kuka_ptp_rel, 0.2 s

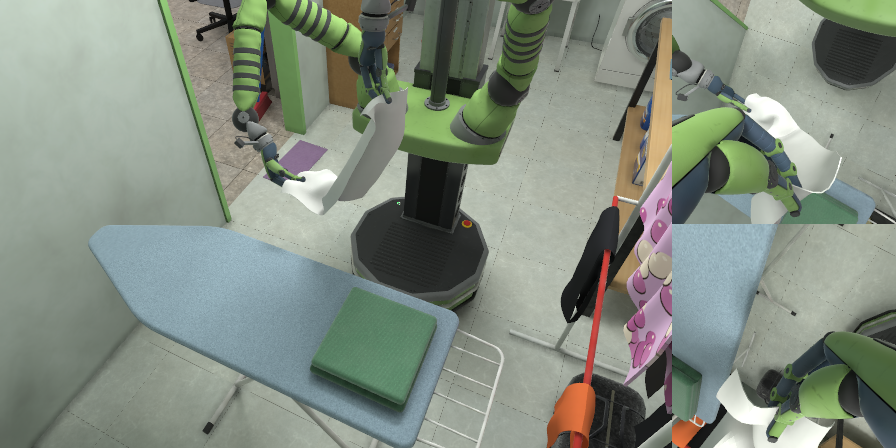R joints 44 31 26 114 29 39 47, 569 -221 1025, 15 99 -7, 15 -9 -98, 0, tips 15 31 146, 24 45 145, 6 46 144. L joints -23 26 31 78 -36 89 -70, 543 26 1349, 49 52 -70, 29 66 69, 0, tips 15 -33 146, 24 -46 144, 7 -46 145. Torso joints 526. Camera 1446 378 1969, -59 -33 -73, -44 89 -5

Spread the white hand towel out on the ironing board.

R: PTP_REL {A1 -2.05, A2 -2.89, A3 -3.47, A4 -5.62, A5 -5.04, A6 4.84, A7 3.59}
L: PTP_REL {A1 -0.63, A2 3.66, A3 -1.23, A4 -2.23, A5 -0.33, A6 -2.50, A7 3.98}
